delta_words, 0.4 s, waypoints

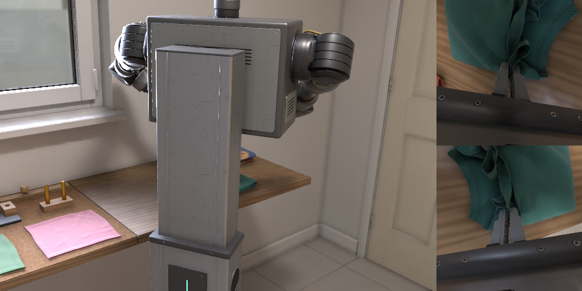R 45 660 1577, 6 90 43, 73 -34 60, 5. L -24 658 1661, 36 93 12, -72 35 -60, 6. Base. Camera 697, 1 31 95, 100 -3 0

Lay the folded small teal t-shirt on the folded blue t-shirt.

R left 2 down 2 near 1 tipnear 1 tipleft 1 open 1 L left 3 down 1 near 2 tipaway 0 open 1 B500500500
